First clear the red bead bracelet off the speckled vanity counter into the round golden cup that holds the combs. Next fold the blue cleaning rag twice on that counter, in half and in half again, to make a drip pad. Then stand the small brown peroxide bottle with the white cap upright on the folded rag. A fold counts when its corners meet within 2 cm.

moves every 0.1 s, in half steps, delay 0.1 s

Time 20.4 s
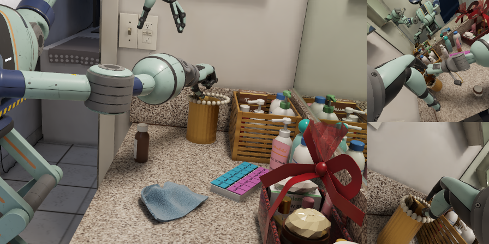C519 R525583579533579551543439566012t515527624i515566625m507543573r490540566e465554462 L488534568501600500400501506096t515512623i521394624m504394625r487393622e399504622

L496496499
R489492499m500500501e497486509 L496488499e518478490
R489476499e497470509 L496474501e518462490
R489460499e498454507 L496458501e518448490
R491454497e498448507 L496450499e517442488
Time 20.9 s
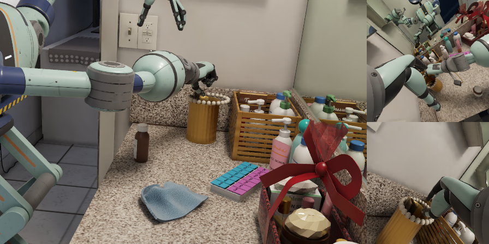C519 R525579579533579551543439566012t515527624i515566625m507543574r490540566e465549462 L488530568501600500400501506096t515512623i521394624m504394625r487393622e399500622

R491454497e498448507 L496450499e517442488
R491460497e498454507 L496456501e517446488
R491474498e497464509 L496468501e519452492
R491492498 Le519468494
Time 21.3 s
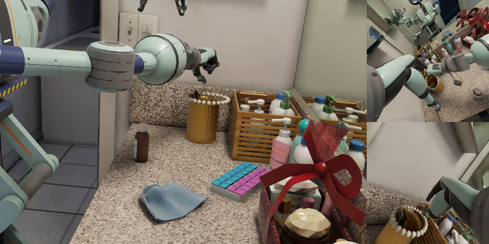C519 R525568579533579551543439566012t515527624i515566625m507543574r490540566e465540462 L488519568501600500400501506096t515512623i521394624m504394625r487393622e399490622

hold
R489504497
hold
L496496501
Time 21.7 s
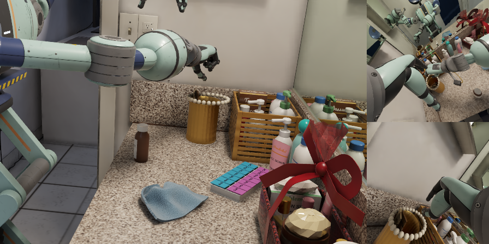C519 R525568579533579551543439566012t515527624i515566625m507543574r490540566e465540462 L488519568501600500400501506096t515512623i521394624m504394625r487393622e399490622

hold
Rt500496501i500506501m499500504r500500501
Rt500484503i501518503m499502520r500498513
Rt500472502i503529501m497522542r499510539
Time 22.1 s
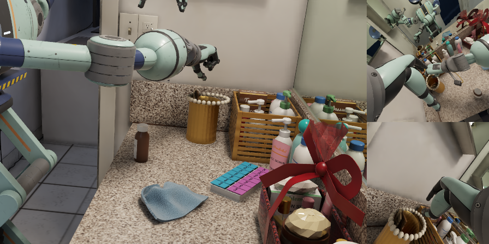C519 R525568579533579551543439566022t515522625i515574627m506542581r490539570e465539462 L488519568501600500400501506096t515512623i521394624m504394625r487393622e399490622

Rt501469498i504527498m497555544r497547553
Rt501476496i505521496m499553527r498564539
Rm501535507r499547515
Rm501517500r500521500
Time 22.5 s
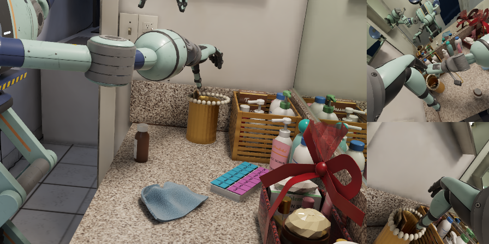C519 R525568579533579551543439566096t515489623i520605624m504597625r488596624e465539462 L488519568501600500400501506096t515512623i521394624m504394625r487393622e399490622

Rr500511498
hold
hold
hold
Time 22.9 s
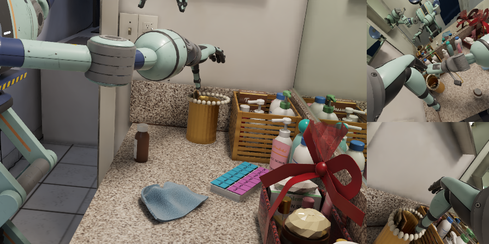C519 R525568579533579551543439566096t515488623i521606624m504606625r488607622e465539462 L488519568501600500400501506096t515512623i521394624m504394625r487393622e399490622

R487504477497508505500t500506502i500494502m500499500r500498500
R482506453494518508500t500510501i500490501m500495500r500495500
R479508429491528511500t499512501i500488501m500492500r500492500
R474506414488534516500t499511500i500489500m500490500r500490500e514500442
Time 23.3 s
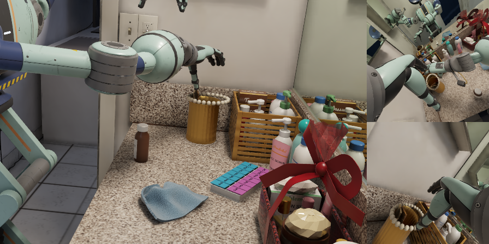C519 R523569570535582544555443562086t515498625i521595626m504601625r488601622e467543454 L488519568501600500400501506096t515512623i521394624m504394625r487393622e399490622

R473506404487538519500t500510500i500491500m500489500r500490500e514478442
R472506400487540519500t500511500i500490500m500489500r500490500e512474448
R472508400485540519500t500511500i500490500m500489500r500490500
R474508401485540519500t500510500i500490500m500489500r500489500
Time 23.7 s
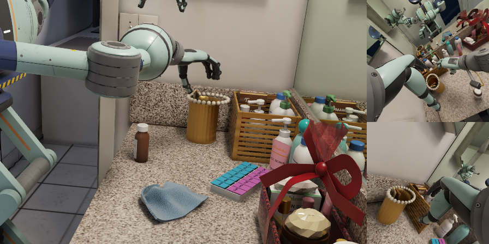C519 R518571547534590526578457546059t515511625i521583626m504587625r488588622e469538440 L488519568501600500400501506096t515512623i521394624m504394625r487393622e399490622

R477510403485540519500t500503500i500496500m500489500r500489500
R478512400485542521500t500502500i500497500m500495500r500495500
R482516399490544522500t500499500m500500499r500496500
R487520402494544521500t500507499i500494499m500500499
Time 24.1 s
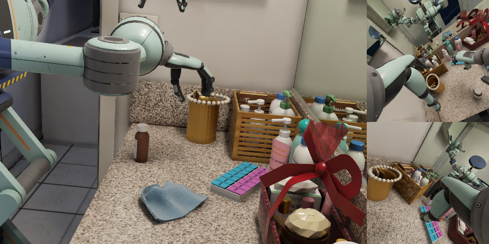C519 R513574524525596509594473521048t515515625i521577626m504579625r488579622e470535431 L488519568501600500400501506096t515512623i521394624m504394625r487393622e399490622

R491524400496546522500t500500499i500499500m500498500e497524463
R495528399501550525500t500502500i500499500m500500501e495532456
R497534399505550524500t500499500i500502500m500498500
R499534400504548522500m500499500e492514454
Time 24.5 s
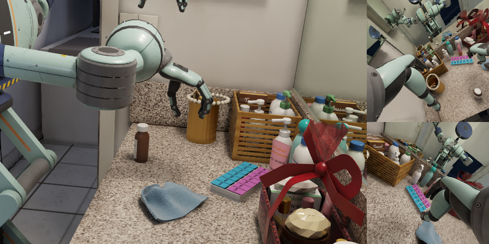C519 R512581499509599504598492481044t515517624i521575625m504577625r488577622e469540421 L488519568501600500400501506096t515512623i521394624m504394625r487393622e399490622

R499536400505550524500e491498450
R499536400505550524500i500501500e489506451
R500536402504550522500e488508453
R500540404504548522500e488506460
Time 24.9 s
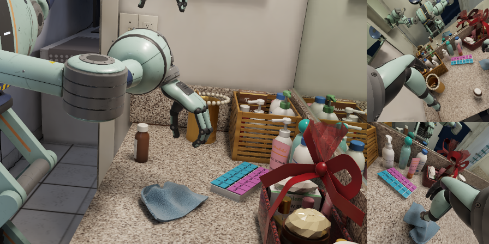C519 R511589480496600507586507450044t515517624i521576625m504577625r488577622e466540409 L488519568501600500400501506096t515512623i521394624m504394625r487393622e399490622

R500554425503536516500
R498572451501522510500
R497570476500512506500
R496554495
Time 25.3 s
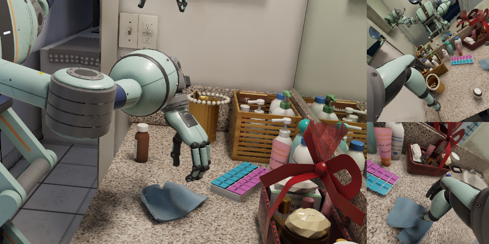C519 R511603468488599510574515434044t515517624i521576625m504577625r488577622e463546403 L488519568501600500400501506096t515512623i521394624m504394625r487393622e399490622

R498528501
R498506501
R496498501
hold
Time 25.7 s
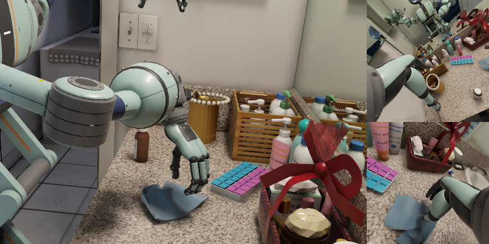C519 R511607468488599510573515434044t515517624i521576625m504577625r488577622e463548403 L488519568501600500400501506096t515512623i521394624m504394625r487393622e399490622

hold
hold
R498518501
R498538501
R498546499
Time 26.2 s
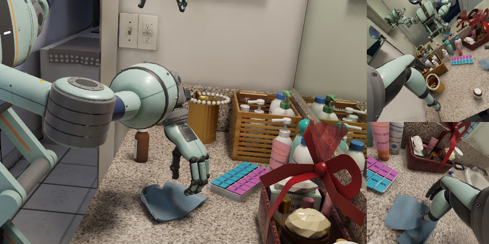C519 R511610468488599510574515434044t515517624i521576625m504577625r488577622e463550404 L488519568501600500400501506096t515512623i521394624m504394625r487393622e399490622

R498544499
R496536501
R496528501
R498524501
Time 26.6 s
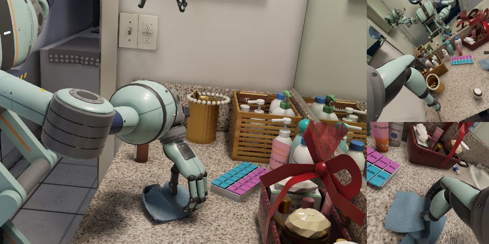C519 R511619468488599510574515434044t515517624i521576625m504577625r488577622e462554405 L488519568501600500400501506096t515512623i521394624m504394625r487393622e399490622

R498524499
R496514499
hold
Rt500500501m500502502
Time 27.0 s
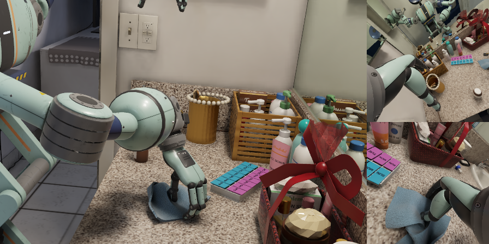C519 R512622468489599510574515434043t515517624i521576625m504575624r488577622e462555405 L488519568501600500400501506096t515512623i521394624m504394625r487393622e399490622

hold
Rm500503502
hold
Rt500503500i500499500m500501502r500498500
R494510502500500500500t500506499i500495500m500497501r500495500
R494510502499500498500r500495500
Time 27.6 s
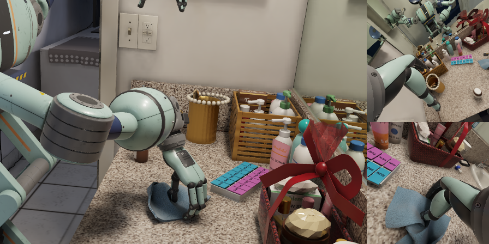C519 R512622468490599509574514434040t515518625i521574625m504573624r488575622e462555405 L488519568501600500400501506096t515512623i521394624m504394625r487393622e399490622

R494510502498500499500t500506500i500496500m500497501r500495500
R496510499497500497500i500496500m500497501r500495500
R496510499497500497500i500496500m500497501r500495500
R495510497497500497500t501501500i500496500m500497501r500495500
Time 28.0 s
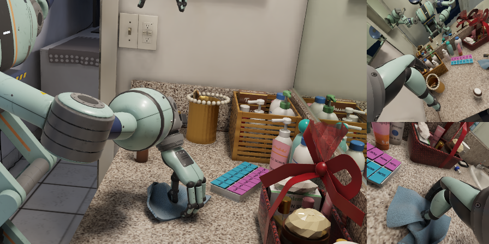C519 R512622468492599508574511434033t514520625i521569625m504568625r488568622e462555406 L488519568501600500400501506096t515512623i521394624m504394625r487393622e399490622

R495510497497500497500i500495500m500496501r500495500
R495512497495500497500i500495500m500496500r500495500
R494512500495500497500i500495500m500495500r500494500
R494512500495500497500i500495500m500495500r500494500
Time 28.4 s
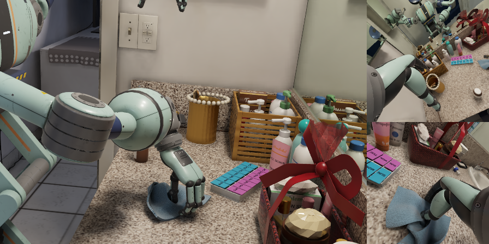C519 R512622468494600506575508434028t515520625i521563625m504562625r488561622e463555406 L488519568501600500400501506096t515512623i521394624m504394625r487393622e399490622

Ri500495500r500494500
Ri500494500m500495500r500494500
Ri500494500m500495500r500494500
Ri500494500m500495500r500494500
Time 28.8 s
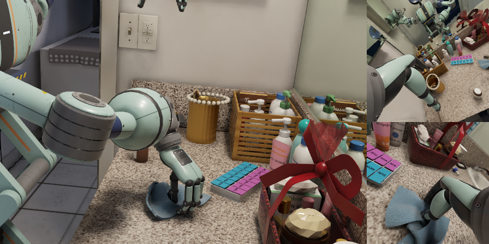C519 R512622468495600505575507434023t515520625i521558626m504557625r488554622e463555407 L488519568501600500400501506096t515512623i521394624m504394625r487393622e399490622

Ri500493500m500495500r500494500
Ri500493499m500495500r500495499
Ri500491498m500494500
Rm500494500
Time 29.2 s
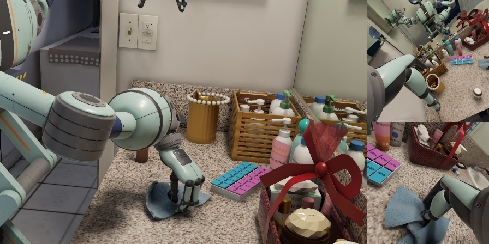C519 R512622468495600505575507434016t515520625i521551626m504551626r488548621e463555406 L488519568501600500400501506096t515512623i521394624m504394625r487393622e399490622

Rt500509499i500497499m500499499r500499500
Rt501517497i499495498m500497498
Rt502524495i499491497m500496497
Rt502525494i499490496m500494498
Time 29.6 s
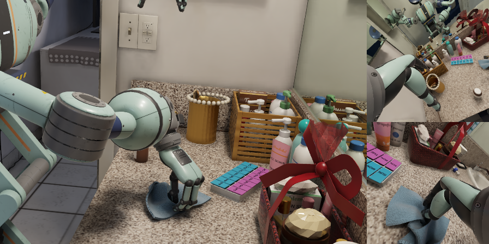C519 R511622468495600505575508434004t514527624i521545624m504547624r488547621e463555407 L488519568501600500400501506096t515512623i521394624m504394625r487393622e399490622

Rt502522494i499491496m501495498
Rm501494498
Rt502522494
hold
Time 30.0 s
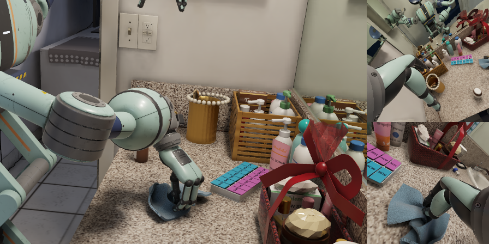C519 R511622468495600505575507434002t515528624i522544624m505546625r488547621e463555407 L488519568501600500400501506096t515512623i521394624m504394625r487393622e399490622

Rt502523494
hold
Rt502523493
hold
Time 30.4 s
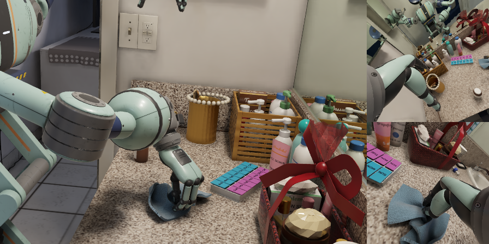C519 R511622468495600505575507434002t515529624i522545624m504547625r488547621e463555407 L488519568501600500400501506096t515512623i521394624m504394625r487393622e399490622

hold
R497492497
R497468497
R498444499
R496424501
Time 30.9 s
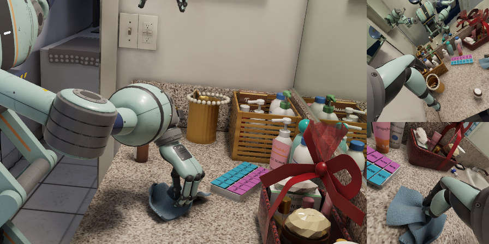C519 R511616468495600504575507434002t515529624i522545624m504547625r488547621e463551406 L489519568500600500400500506096t515512623i521394624m504394625r487393622e399490622

R494420502
R491422505499498498500e504476501
R477428515499484498500e504474499
R460436527499468498500e502468493
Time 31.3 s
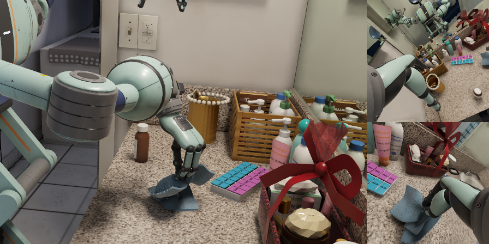C519 R509599469496600504578506438002t515529624i522545624m504547625r488547621e464544404 L488519568501600500400501506096t515512623i521394624m504394625r487393622e399490622

R443440538497456497500e501474498
R431444548496446495500e501472496
R430448551498444494500e501470496
R432454546499448496500e499482498
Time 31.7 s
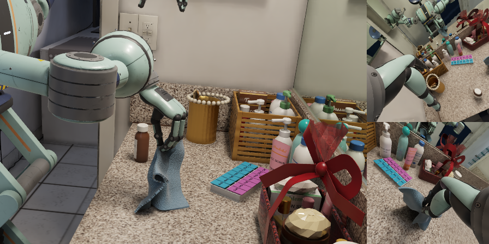C519 R496587479499600501596501471001t516530624i523546624m504546625r488547621e464536403 L488519568501600500400501506096t515512623i521394624m504394625r487393622e399490622

R446460537499458496500e500484500
R463472528499470498500
R477490513498484501500
R491494505
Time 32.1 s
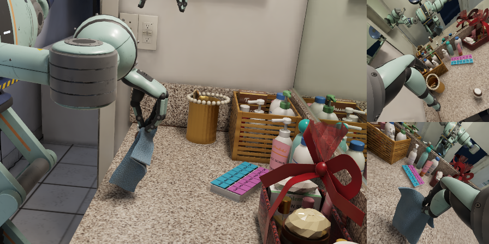C519 R488581485501600500600499495001t517530624i523546624m504546625r488547621e464532403 L488519568501600500400501506096t515512623i521394624m504394625r487393622e399490622

R496498501
hold
hold
hold
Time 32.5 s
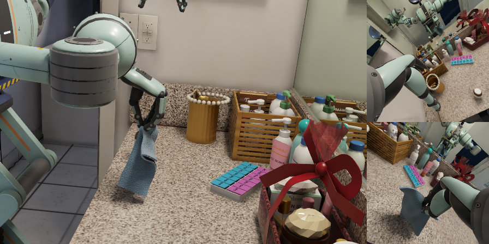C519 R488580485500600500600500495001t517530624i523546624m504546625r488547621e464532403 L488519568501600500400501506096t515512623i521394624m504394625r487393622e399490622

hold
R496500501
hold
hold
